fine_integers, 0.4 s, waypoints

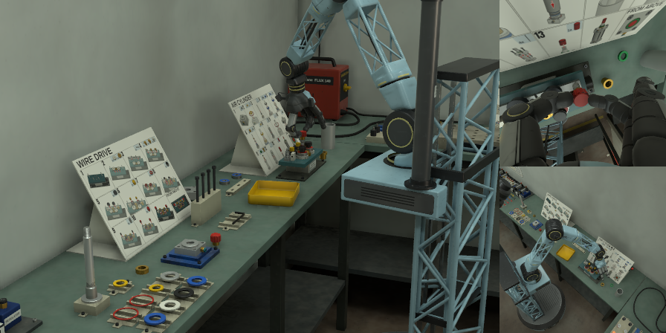R 614 -280 122, -1 -23 -97, -7 -97 23, 23, tips 0 -27 158, 30 102 174, 0 19 159, -30 94 177. Base. Camera -812 2098 809, 55 -78 -28, -82 -57 -1
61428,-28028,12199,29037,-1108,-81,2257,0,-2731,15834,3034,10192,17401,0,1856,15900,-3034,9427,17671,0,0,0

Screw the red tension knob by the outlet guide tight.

61118,-28151,12082,26365,-12519,-1526,768,0,-1625,15235,3034,10776,16948,0,955,15600,-3034,9416,17679,-2,-13,2
